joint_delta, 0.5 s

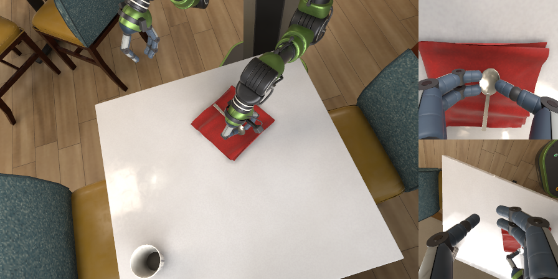R joints -13 9 136 -23 -95 -158, 518 -171 202, 26 0 -97, -91 34 -24, 26, tips 0 -22 146, 12 21 147, -12 21 147. L joints -5 6 111 11 -79 165, 539 163 28, -2 1 -100, 93 -37 -2, 18, tips 0 18 128, 12 -17 131, -12 -17 131. Torso joints 522. Camera 886 342 879, -29 -27 -92, -48 87 -10

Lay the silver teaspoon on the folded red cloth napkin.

R500500500500500500501t500500500i500501500m500500500 L513494491502513495485t500496498i500503499m500503498
